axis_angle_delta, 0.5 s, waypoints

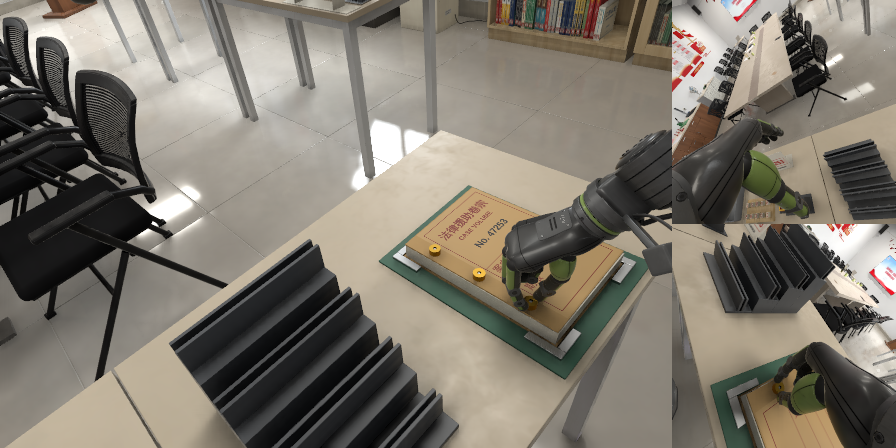R 330 -291 48, 0 1 -100, 93 38 0, 0, tips 7 35 124, 23 56 126, 7 45 69, -10 41 62, -21 40 57. L 515 29 540, 0 0 -100, -100 0 0, 96, tips 15 12 123, 21 -106 124, 4 -106 125, -13 -107 122, -28 -104 102. Camera 270 132 567, 49 -57 -66, -83 -53 -16

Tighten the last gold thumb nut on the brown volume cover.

right position: 0.0 0.0 0.0; rotation: -0.02 0.17 -0.98 0.6; gripper: 0.0; thumb: 1.1 0.6 -0.3; index: -0.6 -0.5 -0.3; middle: 0.0 0.0 -0.1; ring: 0.0 0.1 -0.1; little: 0.0 0.0 -0.1
left position: 0.0 0.0 0.0; rotation: -0.59 -0.79 0.19 0.1
